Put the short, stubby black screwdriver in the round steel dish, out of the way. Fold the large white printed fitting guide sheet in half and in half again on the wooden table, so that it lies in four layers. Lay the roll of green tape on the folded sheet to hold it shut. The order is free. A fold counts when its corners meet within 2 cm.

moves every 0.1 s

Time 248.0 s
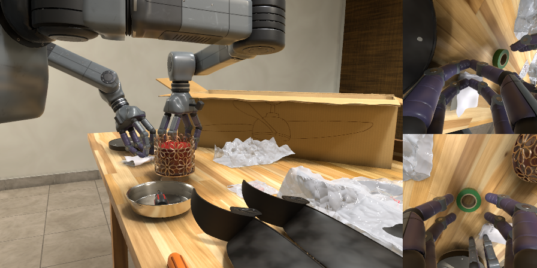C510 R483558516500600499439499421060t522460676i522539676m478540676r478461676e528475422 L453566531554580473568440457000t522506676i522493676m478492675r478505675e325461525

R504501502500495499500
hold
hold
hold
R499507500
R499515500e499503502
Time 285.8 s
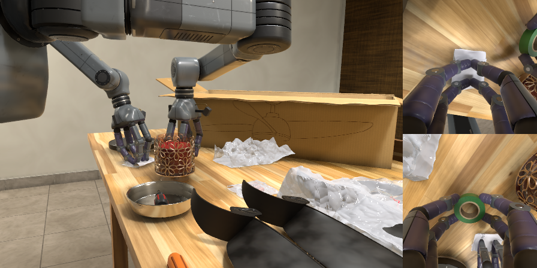C510 R486563511500600499454499411035t523473675i522527675m478531675r478468675e530475417 L448568516530594483580466450000t522508677i522495676m478494676r478508678e343438521

Lt500481490i500524487m500523488r500472485
Lr500473486
Lt500481491i500524488r500473486
hold
hold
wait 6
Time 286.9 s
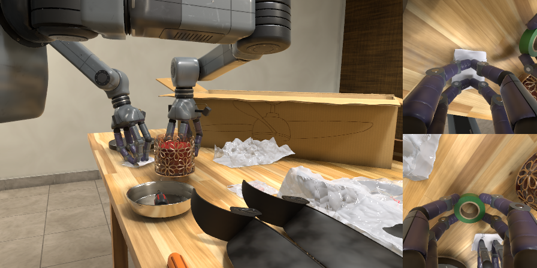C510 R486563511500600499454499411035t523473675i522527675m478531675r478468675e530475417 L448568516530594483580465450000t522508677i522495676m478495676r478508678e343438521

L499503500499500497500
L498503501498500494500
L497503502496500492500
L496503502494500491500
L496503502494500492500
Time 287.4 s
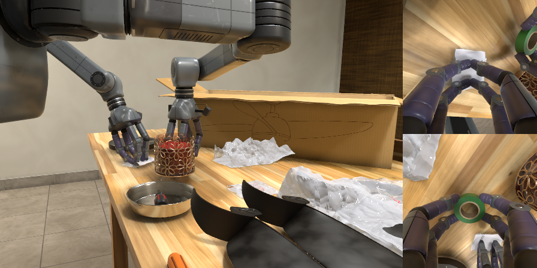C510 R486563511500600499454499411035t523473675i522527675m478531675r478468675e530475417 L447568516540589478575454452000t522508677i522495676m478495676r478508678e334444523

L497503502495500493500
L498503501497500495500
hold
hold
L499503500
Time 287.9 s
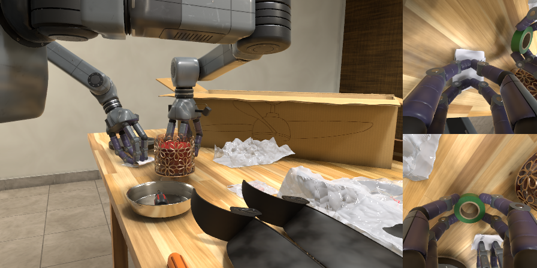C510 R486563511500600499454499411035t523473675i522527675m478531675r478468675e530475417 L447568516546585474572447455000t522508677i522495676m478495676r478508678e328450524

hold
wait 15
R488499498500501500500
R475499496
R468498495500501500500
R465498494500502500500
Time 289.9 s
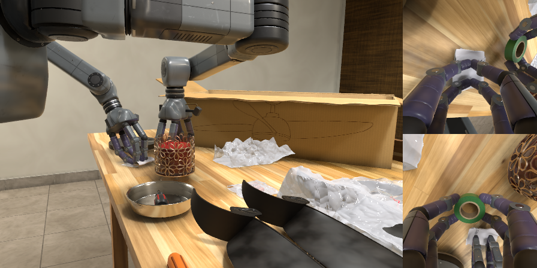C510 R477562509500600499453499412035t523473675i522527675m478531675r478468675e529475420 L447568516546585474572447455000t522508677i522495676m478495676r478508678e328450524

R467499493500502500500 L499504500
R471500492500502500500
R474500492500503500500 L499503500
R478501492
R486504493499501501500
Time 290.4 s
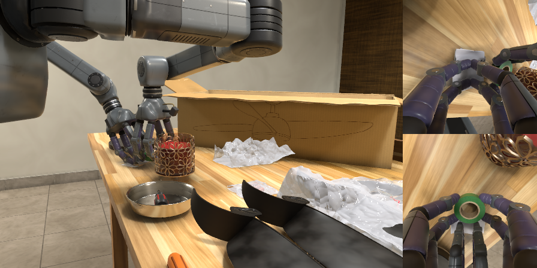C510 R461562505501600500449500414035t523473675i522527675m478531675r478468675e527476425 L447568516546585474572447455000t522508677i522495676m478495675r478508678e328450524

R492506495499501501500
R496508498
R499508500
R500508500
R500508500
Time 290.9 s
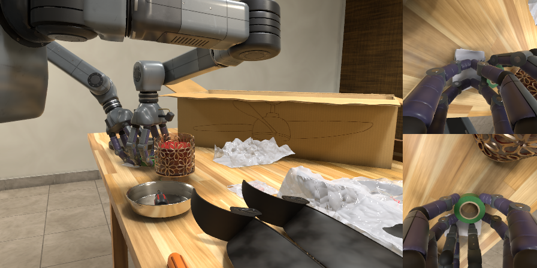C510 R459566503500600499448499415035t523473675i522527675m478531675r478468675e527478426 L447568516546585474572447455000t522508677i522495676m478495675r478508678e328450524

hold
R500502500
hold
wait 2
R500502500
R500503500
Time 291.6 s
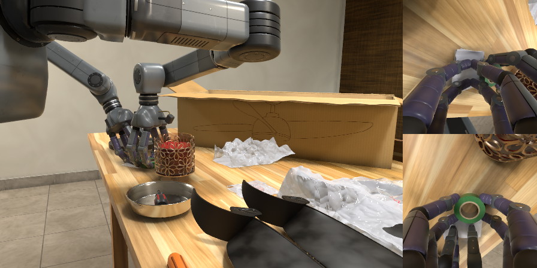C510 R459567503500600499448499415035t523473675i522527675m478531675r478468675e527478425 L447568516546585474572447455000t522508677i522495676m478495676r478508678e328450524

R500504500500500500500
hold
R500503501
R500504501
hold
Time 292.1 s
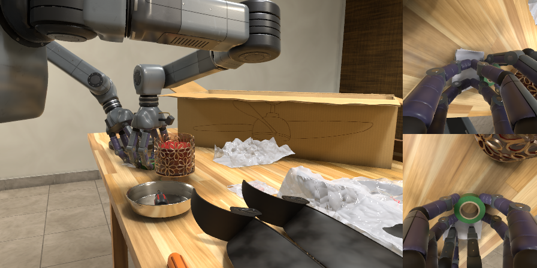C510 R459568503500600499448499414035t523473675i522527675m478531675r478468675e527479425 L446568516546585474572447455000t522508677i522495676m478495676r478508678e328450524

R500504501
hold
hold
L500504500
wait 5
L499503500
hold
L500504500
hold
hold
R501496501
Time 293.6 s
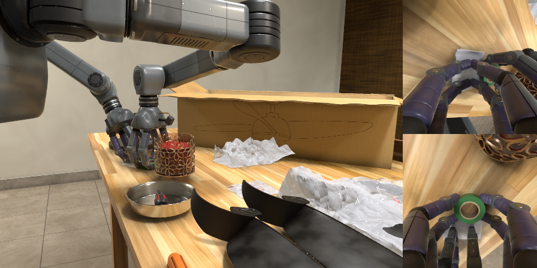C510 R459568503500600499448499414035t523473675i522527675m478531675r478468675e527479425 L446568516546585474572447455000t522508677i522495676m478495675r478508678e328450524

R502491502500501500500
R505491507 L499503500
R508493513
R510496518500501500500
R511499519
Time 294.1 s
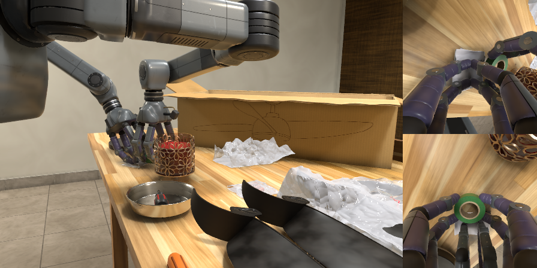C510 R463565509500600499447500415035t523473675i522527675m478531675r478468675e526478427 L446568516546585474572447455000t522508677i522495676m478495675r478508678e328450524

R509502514
R505505509
R502508504
R501508502500501499500
R500505500
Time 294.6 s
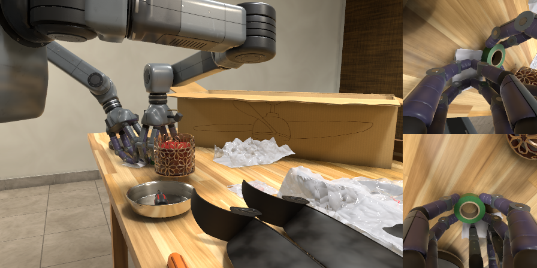C510 R465567513501600499446500416035t523473675i522527675m478531675r478468675e525479429 L446568516546585474572447455000t522508677i522495676m478495675r478508678e328450524

hold
hold
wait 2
R500503500
R500504501 L500504500
R500504501
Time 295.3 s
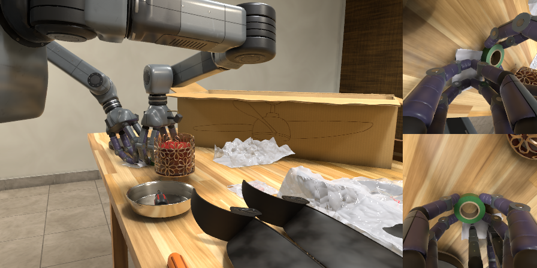C510 R465568513501600499446500416035t523473675i522527675m478531675r478468675e525479429 L447568516546585474572447455000t522508677i522495676m478495675r478508678e328450524

L499503500
R500504500
hold
R500505500
hold
L500504500
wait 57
L499498501
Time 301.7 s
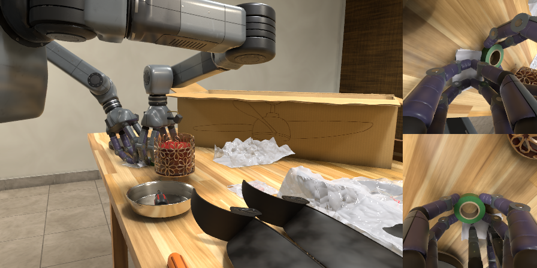C510 R465568513500600499446500416035t523473675i522527675m478531675r478468675e525480429 L446568516546585474572447455000t522508677i522495676m478495676r478508678e328450524

L498496501
L497493502
L495490503
L492488506
L489487509
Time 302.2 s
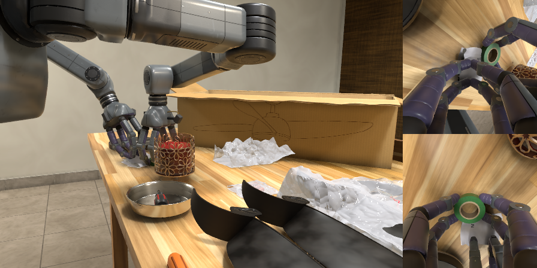C510 R465568513500600499446500416035t523473675i522527675m478531675r478468675e525480429 L443563518546585474572447455000t522508677i522495676m478495676r478508678e323448523

L484487512
L479489514499501502500
L474492517e477499494
L472493519500501502500
L476495516500501503500
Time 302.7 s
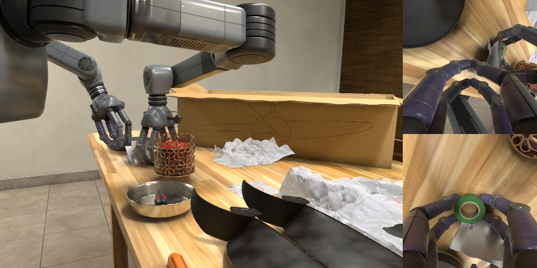C510 R465568513500600500446500416035t523473675i522527675m478531675r478468675e525480429 L430557527544586474572448454000t522508677i522495676m478495676r478508678e310448520

L482497512
R501505500500500500500 L491498507
L498500502
Lt500499498i500499499m500499500r500498498
Lm500498500r500499498
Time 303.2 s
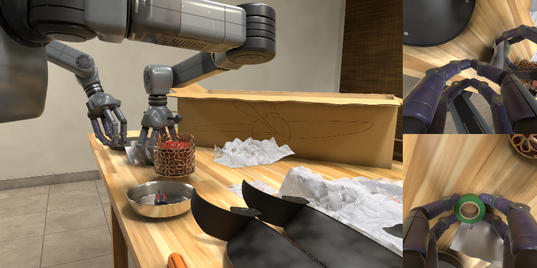C510 R465568513500600500446500416035t523473675i522527675m478531675r478468675e525480429 L426557529543586473573449454000t522509677i522494676m478493676r478509678e307449519

Li500499499
Lt500495498i500505498m500505498r500494497
R500501500
Lr500494497
Li500505498m500505498
R501500500 Lt500496498
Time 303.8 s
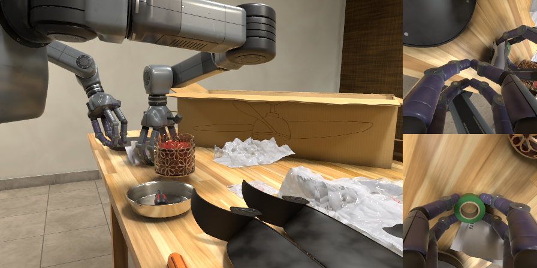C510 R465568513500600500446500416035t523473675i522527675m478531675r478468675e525480429 L426557529543586473573449454000t522508676i522493676m478493676r478508676e307449519

R501499500 Li500504498
R501498500
R500496500 Lr500495498
R500494499 Lt500497498m500504498
R501493498
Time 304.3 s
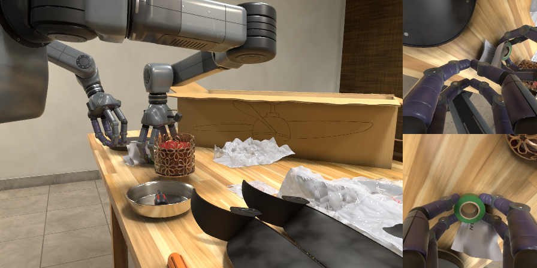C510 R465567512500600500446500416035t523473675i522527675m478531675r478468675e525479428 L426557529543586473573449454000t522508676i522493676m478493676r478508676e307449519

R501493498
R501492496 Lm500504498
R501491493
R501490491
R501491489 Li500503499r500496498
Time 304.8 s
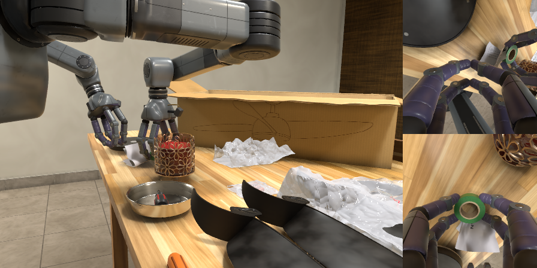C510 R466562509500600500446500416035t523473675i522527675m478531675r478468675e527477425 L426557529543586473573449454000t522509676i522493676m478492676r478508676e307449519

R501493491
Lt500497499
R500500499 Lm500503498
hold
Lt500497498
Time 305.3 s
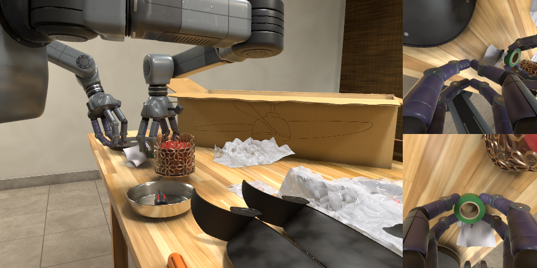C510 R466561507500600500446500416035t523473675i522527675m478531675r478468675e528477423 L426557529543586473573449454000t522509676i522493676m478492675r478508676e307449519

hold
L499500499500501500500
L495499491501503501500
L491498481501505501500e489501496
L488498474501506502500e485507496
L487498472501507502500e488505496
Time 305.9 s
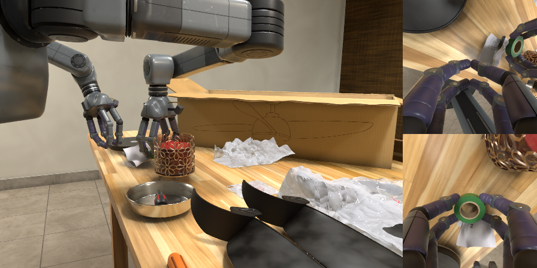C510 R466561507500600500446500416035t523473675i522527675m478531675r478468675e528477423 L423556522539587472571451449000t522509675i522493676m478492675r478508676e303450517

L489498476501507501500e492499496
R500500500 L492498481501506501500
L496499489t500498499
L498500496
hold
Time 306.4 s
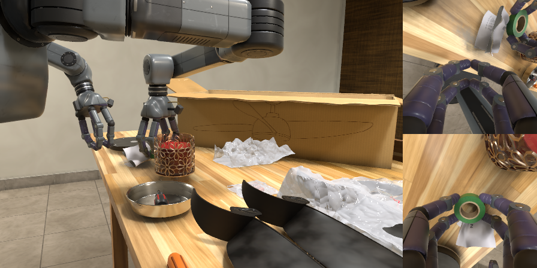C510 R466561507500600500446500416035t523473675i522527675m478531675r478468675e528477423 L419556513536588470567453442000t522509675i522493676m478492675r478508676e300449516

hold
L511495501499502500500
L522489501498503499500
L527486501498503498500r500497499
L529487501498503498500t500497499r500497499
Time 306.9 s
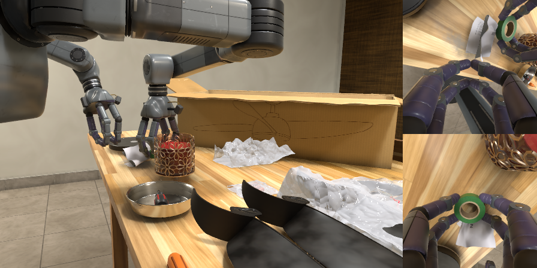C510 R466561507500600500446500416035t523473675i522527675m478531675r478468675e528477423 L427552514536587467564451441000t522509675i522493676m478492675r478508676e306449518

L529490501498503498500m500503499r500497499
L528494499r500497498e526498507
L527499498499501499500
L524504498
L517509499
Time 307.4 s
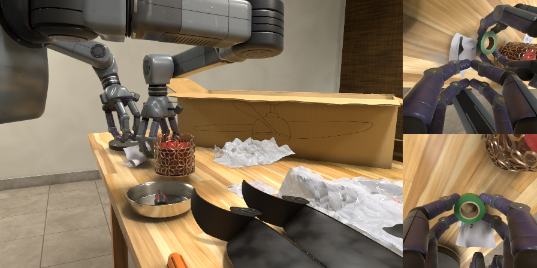C510 R466561507500600500446500416035t523473675i522527675m478531675r478468675e528477423 L442550513536586463561449440000t522509676i522493676m478492675r478508675e320450523

L509511500
L502512501
L499512502
L497511504
L496511505t500490496i500513495m500512495r500486495
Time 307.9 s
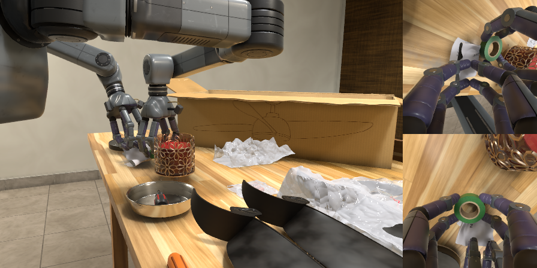C510 R466561507500600500446500416035t523473675i522527675m478531675r478468675e528477423 L444556514536586463561448440000t522509676i522493676m478492675r478508675e323454524

L496511506t500484493i500521490m500520490r500478490
L496511505t500483493i500523489m500522489r500476489
L496511505i500523489m500523490r500476489e502503501
L497511505t500483493
L498510504i500524488m500523489
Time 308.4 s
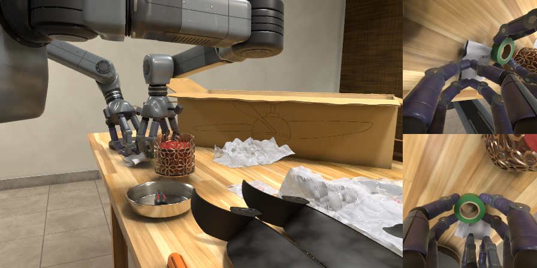C510 R466561507500600500446500416035t523473675i522527675m478531675r478468675e528477423 L442562517536586463561448440000t522507676i522494676m478493676r478506676e323456525

L498509503t500483492m500524488r500476488
L498505502
Lr500475488
Lt500483492i500525488
hold
Lr500475487
Lm500525488
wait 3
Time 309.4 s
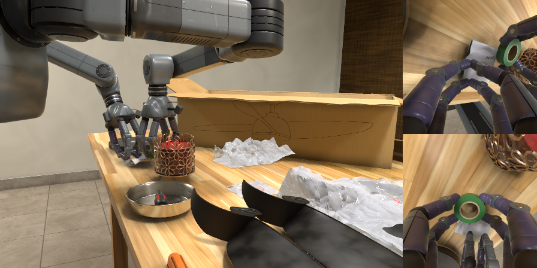C510 R466561507500600500446500416035t523473675i522527675m478531675r478468675e528477423 L441565518536586463561448440000t522507676i522494677m478493677r478506677e323458525

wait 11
L500502500
L500505500
L500506500
L500505501
hold
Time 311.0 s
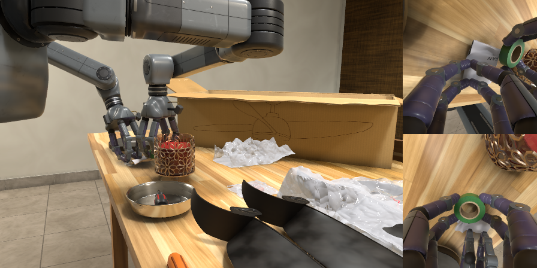C510 R466561507500600500446500416035t523473675i522527675m478531675r478468675e528477423 L441567518536586463561448440000t522507676i522494677m478493677r478506677e323459525

hold
hold
L500500500
L500501500
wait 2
L500501500
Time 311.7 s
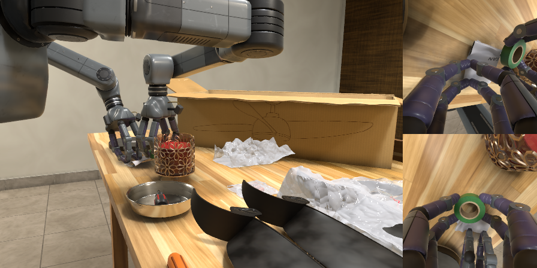C510 R466561507500600500446500416035t523473675i522527675m478531675r478468675e528477423 L441568518536586463561448440000t522507676i522494677m478493677r478506677e324459525

hold
hold
hold
hold
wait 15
L500501500500499500500
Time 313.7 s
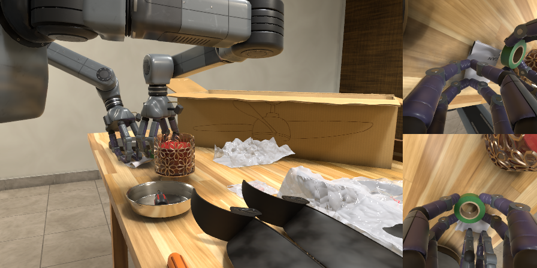C510 R466561507500600500446500416035t523473675i522527675m478531675r478468675e528477423 L441568518536586463561448440000t522507676i522494677m478493677r478506677e324459525

L499501501500498500500
L497501502501496500500
L495501503501494500500
L495501504500493500500
L495501504500493500500
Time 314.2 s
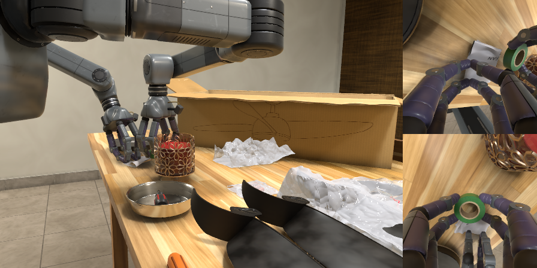C510 R466561507500600500446500416035t523473675i522527675m478531675r478468675e528477423 L440568520539586467566449446000t522507677i522494677m478493677r478506677e321458524

L495502504500493500500
L494502504500493500500
L494502504500493500500
L495502504500493500500
L495503503500493500500
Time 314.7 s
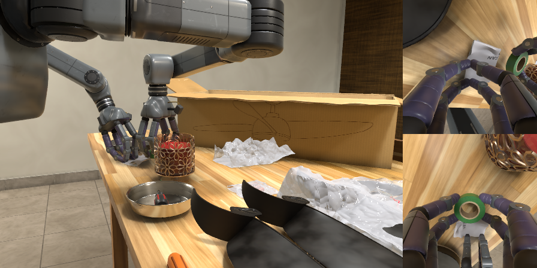C510 R466561507500600500446500416035t523473675i522527675m478531675r478468675e528477423 L437568522544586472573448455000t522507677i522494677m478494676r478506677e317455523

L496503503500494500500
L497502502
hold
L499503500
hold
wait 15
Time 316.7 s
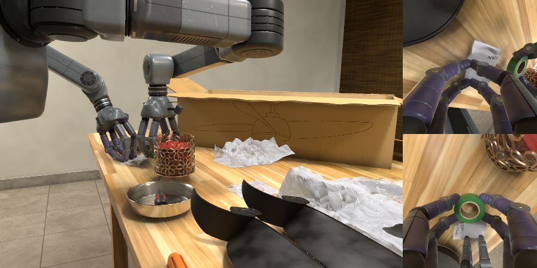C510 R466561507500600500446500416035t523473675i522527675m478531675r478468675e528477423 L436568523545586475575448459000t522507677i522494677m478494676r478507677e316454523

R490502497500499500500
R481504495
R480506495
R485508496501500500500
R491509497
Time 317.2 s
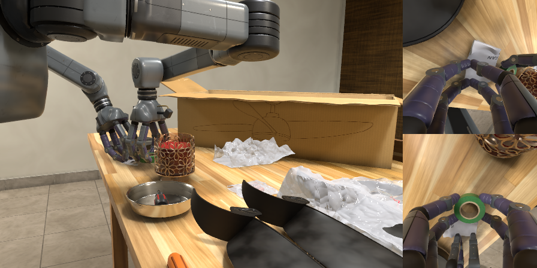C510 R458564505501600500447501415035t523473675i522527675m478531675r478468675e527478426 L436568523545586475575448459000t522507677i522494677m478494676r478507677e316454523

R497508499
R500508500500500501500
R500508500
R500505500
hold
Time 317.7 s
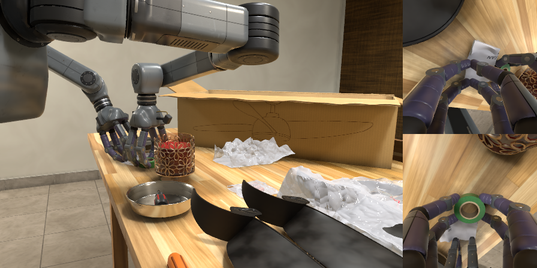C510 R457567504500600501447500415035t523473675i522527675m478531675r478468675e526480426 L436568523545586475575448459000t522507677i522494677m478494676r478507677e316454523

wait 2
R500501500
R500502500
R500503500
R500503500
R500503500
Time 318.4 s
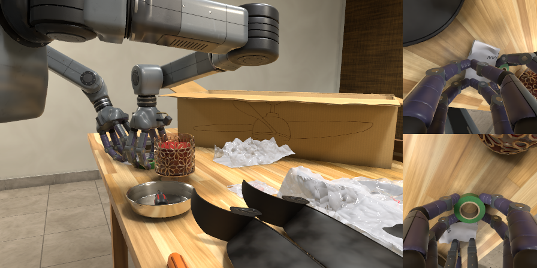C510 R457568504500600501447500415035t523473675i522527675m478531675r478468675e526480426 L436568523545586475575448459000t522507677i522494677m478494676r478507677e316454523

R500503500
hold
hold
L500500500
L500500500500501500500
R500503500 L501499500501503500500
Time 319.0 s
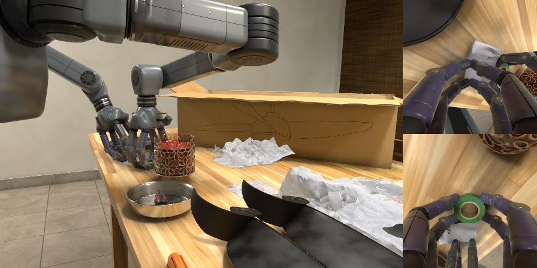C510 R457568504500600500447500415035t523473675i522527675m478531675r478468675e526480426 L436568523545586474575448458000t522507677i522494677m478493677r478506677e316454523

L502498500501503500500
L503497499501503500500
L505497498
L506499497501502499500
L505501497502502499500
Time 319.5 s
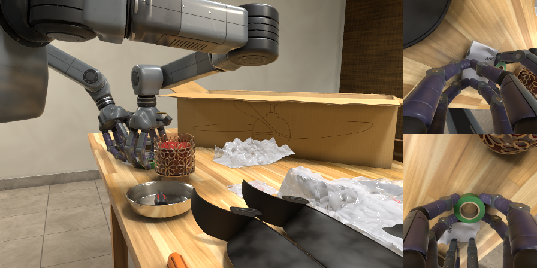C510 R457568504500600500447500415035t523473675i522527675m478531675r478468675e526480426 L438567522544586474572449454000t522507677i522494677m478493677r478506677e317454523

L503501498502501499500
L502501499502500499500
L500501499502499499500
L500501500501500499500
hold
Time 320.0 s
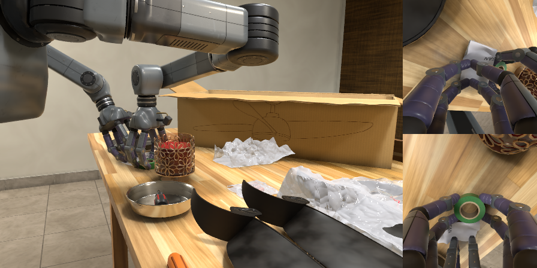C510 R457568504500600500447500415035t523473675i522527675m478531675r478468675e526480426 L439567521546586477571449452000t522507677i522494677m478493677r478506677e318453523

hold
hold
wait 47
R502498500500499500500
R504495500
R505492501500499500500
